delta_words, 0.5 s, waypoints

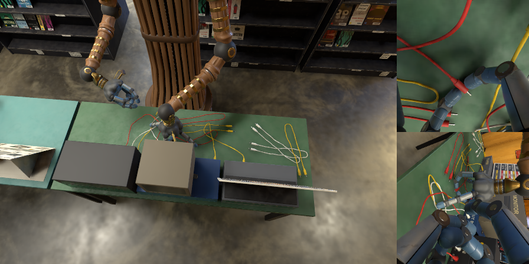R -374 1110 684, 82 40 -40, -17 -49 -86, 0, tips 0 17 152, 17 0 179, 0 -24 111, -17 0 179. L -179 1262 551, 0 100 0, -45 0 -89, 15, tips 0 17 161, 145 0 159, 0 -17 161, -145 0 158. Base. Camera 2061, -2 91 41, 100 3 0

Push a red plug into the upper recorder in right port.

R right 0t500502499i501500500m500498502r500500500 L down 1 close 15t500493497i487500510m500511494r512500509 B500500500
